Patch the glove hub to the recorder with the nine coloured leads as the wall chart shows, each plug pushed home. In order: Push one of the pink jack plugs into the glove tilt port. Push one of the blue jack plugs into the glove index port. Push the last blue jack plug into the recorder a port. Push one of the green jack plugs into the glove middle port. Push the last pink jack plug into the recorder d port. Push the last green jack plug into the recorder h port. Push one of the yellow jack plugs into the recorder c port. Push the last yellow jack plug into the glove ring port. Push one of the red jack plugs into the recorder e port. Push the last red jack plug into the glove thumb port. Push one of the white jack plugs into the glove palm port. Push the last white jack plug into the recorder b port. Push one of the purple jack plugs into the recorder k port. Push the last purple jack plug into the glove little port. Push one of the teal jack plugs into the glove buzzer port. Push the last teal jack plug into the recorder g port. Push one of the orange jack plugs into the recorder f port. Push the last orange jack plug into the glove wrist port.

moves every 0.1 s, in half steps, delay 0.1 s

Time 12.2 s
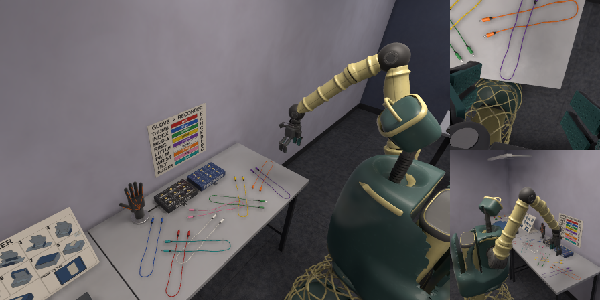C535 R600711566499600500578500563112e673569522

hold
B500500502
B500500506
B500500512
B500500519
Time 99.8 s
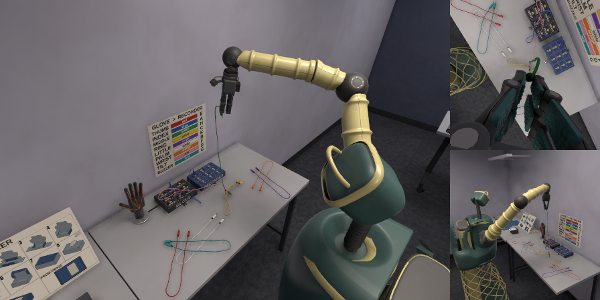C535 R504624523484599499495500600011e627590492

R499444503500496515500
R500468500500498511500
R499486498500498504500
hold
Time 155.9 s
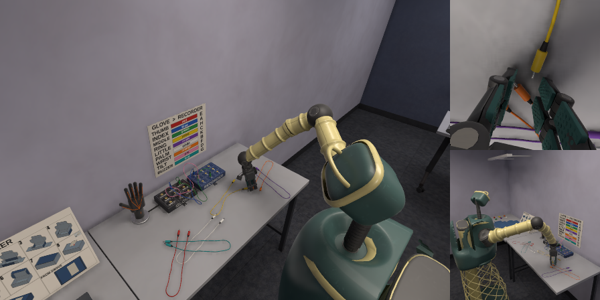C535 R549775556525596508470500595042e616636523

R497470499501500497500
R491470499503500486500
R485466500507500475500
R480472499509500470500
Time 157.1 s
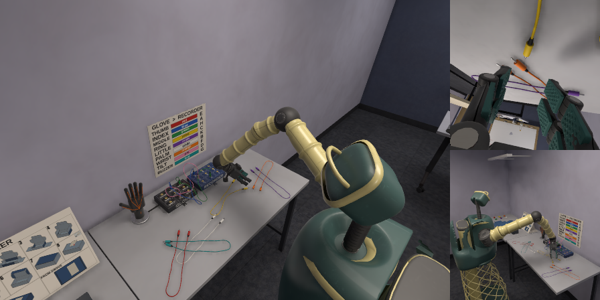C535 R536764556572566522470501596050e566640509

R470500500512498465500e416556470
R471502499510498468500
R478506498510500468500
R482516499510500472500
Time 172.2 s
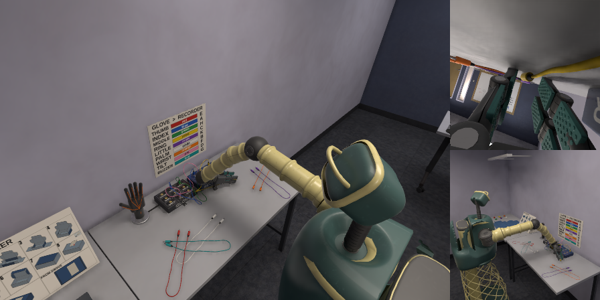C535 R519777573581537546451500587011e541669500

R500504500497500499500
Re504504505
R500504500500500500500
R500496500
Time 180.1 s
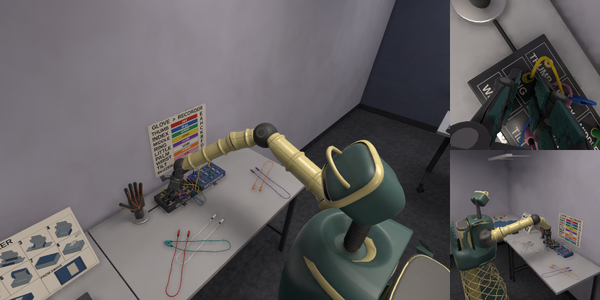C535 R426766521463593502505500600021e550653503

hold
hold
R499498498499500492500
R497490499497500477500
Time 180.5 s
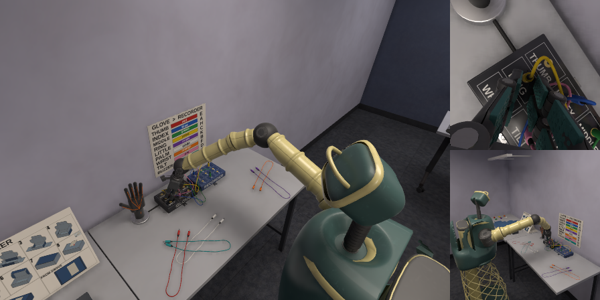C535 R426766521468595501505500600019e549653502

R496482500498500468500e458518472
R494478500498500464500e450524462
R497484499499500470500e456524466
R497492499
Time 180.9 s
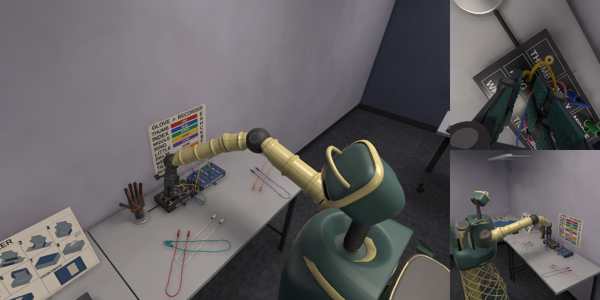C535 R426763522489599500505501600019e539658496

hold
hold
R499500498
R499500498500500500481
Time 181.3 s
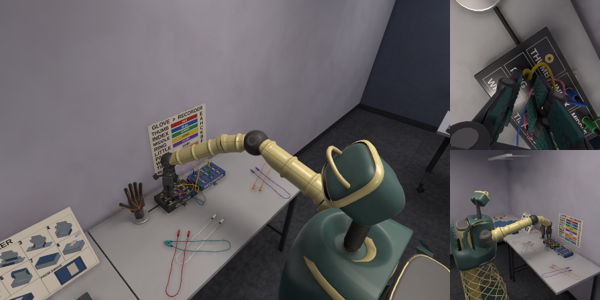C535 R425762521489599500505500600019e539658495

hold
hold
hold
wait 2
R501500502
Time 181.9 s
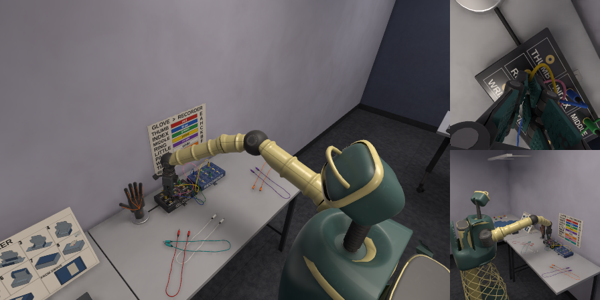C535 R426762521489599500505501600006e539658495

hold
hold
hold
R499506498
R499514498
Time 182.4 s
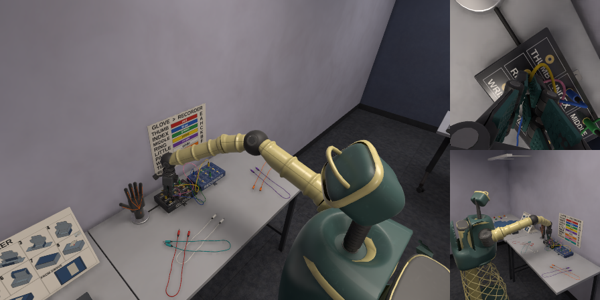C535 R426762522489599500505501600006e539658495

R499520498
R500522500
R502522499
R502520499
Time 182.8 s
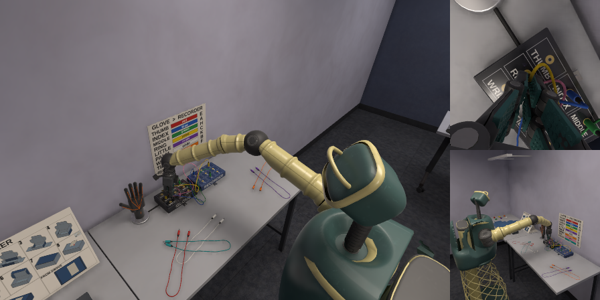C535 R426763522488599500505500600006e539658495

R500510500
R499502498
R499500498
hold
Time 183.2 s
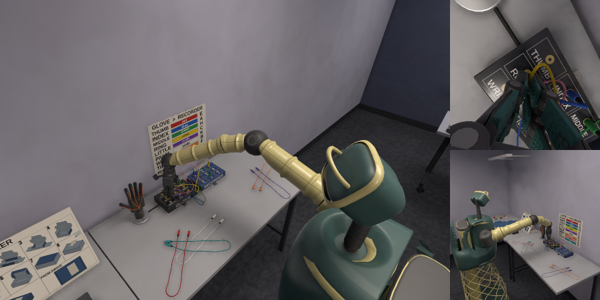C535 R426763522489599500505500600006e539658495

hold
hold
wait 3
R499502498500500500516
hold
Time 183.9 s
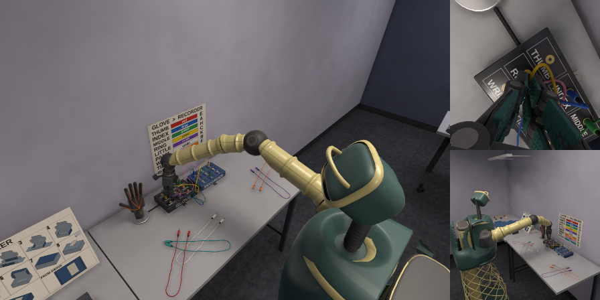C535 R425763521489599500505500600007e538658495

hold
hold
R500492500
R500480500
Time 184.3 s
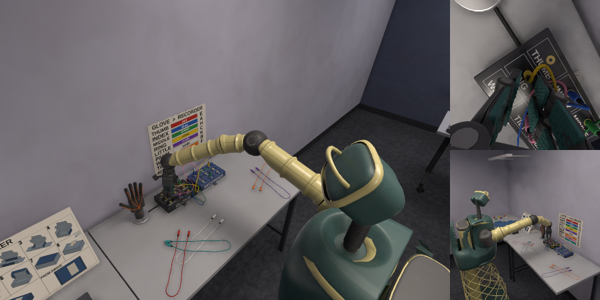C535 R425763521489599500505500600022e538658495

R500460500
R500438500
R502422499501498497500
R502418499500496496500e507464495
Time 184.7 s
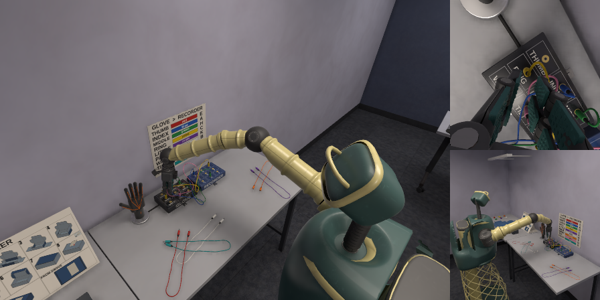C535 R426750521490599501504500600022e540650494

R508430488498490490512e508470492
R524448475499482483500e502470488
R537468454502476478500
R548482439501472476500
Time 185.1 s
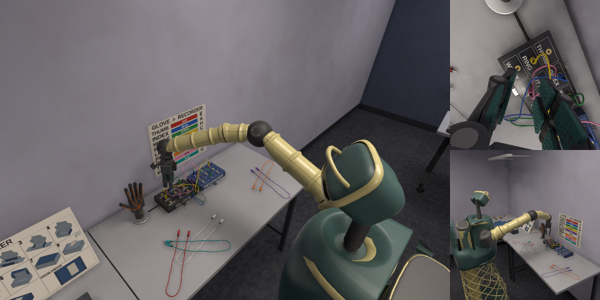C535 R432738514503600501489500599034e541642491

R551492434503472475500
R548496437505472474500
R538496441505472474500e483480475
R524496449506472474500
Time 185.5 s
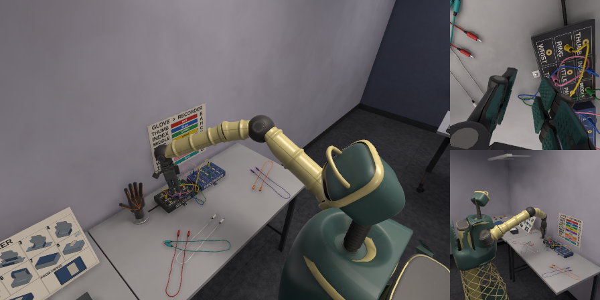C535 R441736502518598506471500596034e540634486

R519498457507472475500
R517498458509472475500
R517496458510472477500
R516496455512472478500
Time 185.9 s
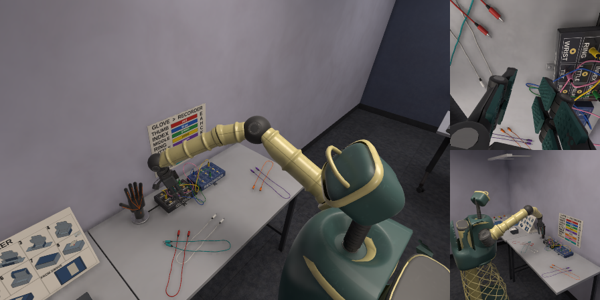C535 R445736493533593518451500587034e534631478

R517498456513472479500
R516498455513472479500e477484455
R519496456516472481516e477484453
R519498456516472481500
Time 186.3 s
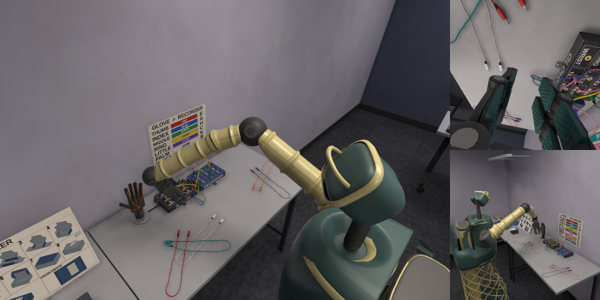C535 R450735482541583539431500573040e529627467

R518496454517472482500
R517496452519472483500
R520498453519472483500e484486455
R519500451520474485500e488498477
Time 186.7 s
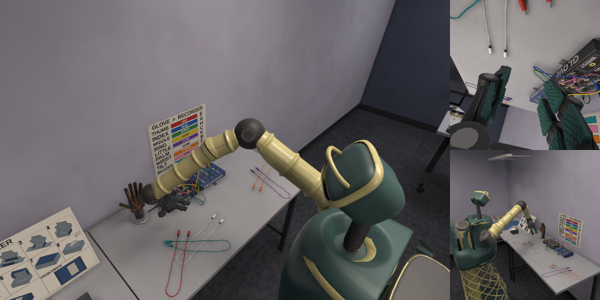C535 R453735473540572556419500558050e525623455

R520500453521474487500e491500482
R520500453521472487500e491502482
R521502450521472487500e489506483
R523510450521472489500e484512483
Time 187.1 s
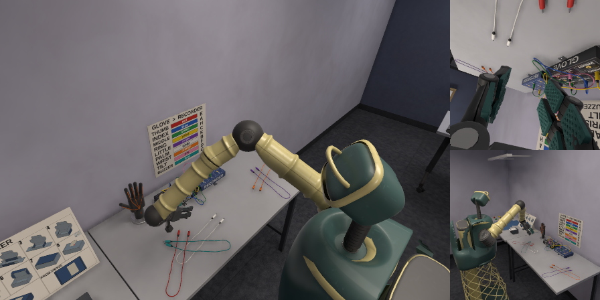C535 R458735462532558575408500539050e523623452

R520528455522474491500e478526483
R519548457523474493500e470544484
R509562464524472495500e460552471
R495568483524472495500e459566478
